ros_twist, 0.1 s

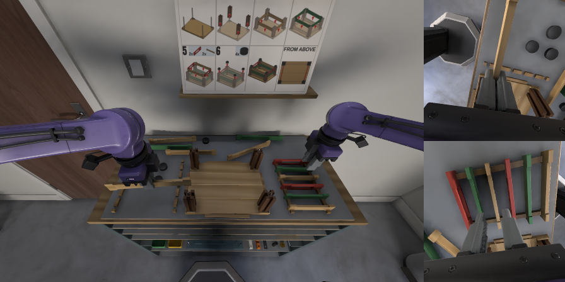R 451 -360 132, 0 0 -100, -100 2 0, 26. L 349 176 187, 0 1 -100, 100 5 0, 7. Base. Camera 130 -1 591, 69 -1 -72, -1 -100 0

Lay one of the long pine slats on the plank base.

right_twist: {linear: {x: 0.000, y: 0.000, z: 0.000}, angular: {x: 0.00, y: 0.00, z: 0.00}}
right_gripper: {position: 0.026}
left_twist: {linear: {x: -0.008, y: -0.232, z: 0.000}, angular: {x: -0.01, y: 0.03, z: -0.14}}
left_gripper: {position: 0.000}
cmd_vel: {linear: {x: 0.000, y: 0.000}, angular: {z: 0.00}}
